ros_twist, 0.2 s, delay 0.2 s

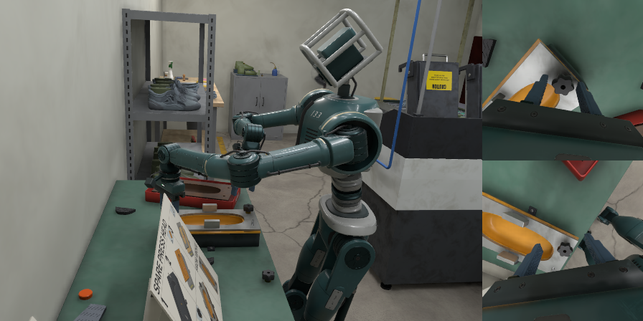R 336 -1 146, 10 1 -99, -70 -71 -8, 80. L 578 110 93, 1 0 -100, 66 -75 1, 54. Base. Camera 379 1345 697, -2 -95 -31, -100 0 6

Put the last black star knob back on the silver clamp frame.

right_twist: {linear: {x: 0.124, y: -0.172, z: 0.028}, angular: {x: 0.12, y: -0.53, z: 0.37}}
right_gripper: {position: 0.080}
left_twist: {linear: {x: 0.000, y: 0.004, z: 0.001}, angular: {x: -0.03, y: 0.01, z: 1.96}}
left_gripper: {position: 0.054}
cmd_vel: {linear: {x: 0.000, y: 0.000}, angular: {z: 0.00}}
